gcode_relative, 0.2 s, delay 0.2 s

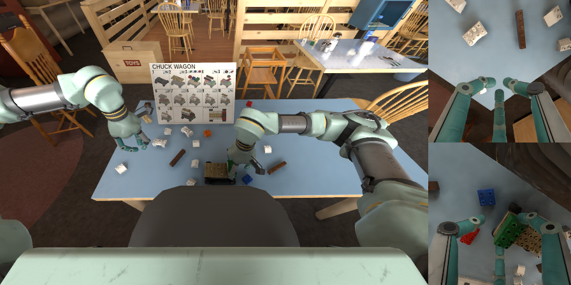R 375 -91 779, 0 4 -100, 0 100 4, 65, tips 0 -37 147, 37 21 147, -36 21 147. L 420 280 861, 0 0 -100, -23 -97 0, 16, tips 0 16 146, 14 -8 146, -13 -8 147. Base. Head 0 52. Camera 100 1 1288, 62 0 -79, 0 -100 0

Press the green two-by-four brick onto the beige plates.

T1 G91 G1 X0.0 Y0.3 Z-1.3 A0.0 B0.0 C0.0 S49.6
T2 G91 G1 X0.0 Y0.0 Z0.0 A0.0 B0.0 C0.0 S15.9
